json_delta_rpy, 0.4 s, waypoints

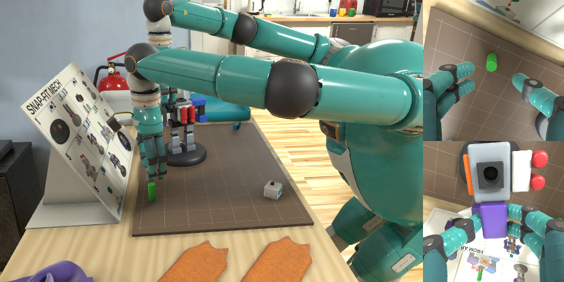R 616 -4 1008, -1 2 -100, -43 90 2, 21, tips 0 -19 145, 12 20 146, -12 20 146. L 628 207 923, 0 0 -100, 44 -90 0, 44, tips 0 31 145, 12 -30 147, -12 -30 147. Base. Camera 512 914 1302, -2 -91 -41, -100 2 1

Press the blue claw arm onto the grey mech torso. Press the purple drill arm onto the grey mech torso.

{"right": {"position": {"x": 0.5, "y": 0.5, "z": -3.1}, "grip": 0.05, "thumb": {"thumb_x": 0.0, "thumb_y": 27.4, "thumb_z": -13.2}, "index": {"index_x": 0.0, "index_y": -25.5, "index_z": -11.6}, "middle": {"middle_x": 0.0, "middle_y": -24.6, "middle_z": -10.7}}, "left": {"position": {"x": 0.0, "y": 0.1, "z": 0.0}, "thumb": {"thumb_x": 0.0, "thumb_y": -0.5, "thumb_z": 0.0}, "index": {"index_x": 0.0, "index_y": 0.3, "index_z": 0.0}, "middle": {"middle_x": 0.0, "middle_y": 0.6, "middle_z": 0.0}}}
